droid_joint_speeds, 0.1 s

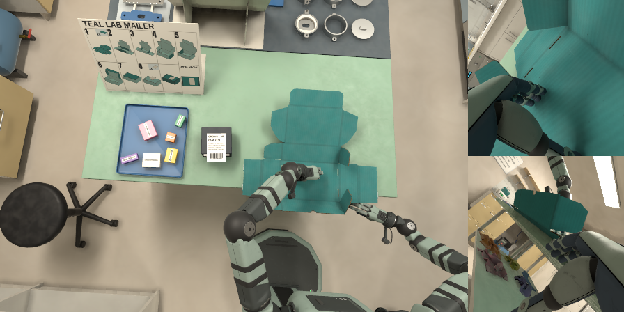R joints 84 59 26 93 -57 -35 -103, 416 -202 800, 26 67 -69, 25 64 72, 81, tips 12 -11 103, 18 90 104, 3 90 105, -11 90 102. L joints 109 22 49 86 16 -26 -91, 533 29 873, 2 -3 -100, -15 99 -3, 81, tips 13 9 102, 18 -89 104, 3 -90 105, -10 -90 102. Torso joints 689. Base. Camera 404 333 1964, 18 0 -98, 6 -100 1

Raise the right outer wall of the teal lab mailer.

[0.81, 0.25, -0.37, 0.47, 0.35, -0.03, -0.03, 0.00, 0.000, 0.000, 0.000, 0.000, 0.000, 0.000, 0.000, 0.000, 0.000, 0.000, 0.000, 0.000, 0.00, 0.00, 0.00, 0.00, 0.00, 0.00, 0.00, 0.12, 0.000, 0.000, 0.000, 0.000, 0.000, 0.000, 0.000, 0.000, 0.000, 0.000, 0.000, 0.000, -0.001, 0.000, 0.000, 0.00]
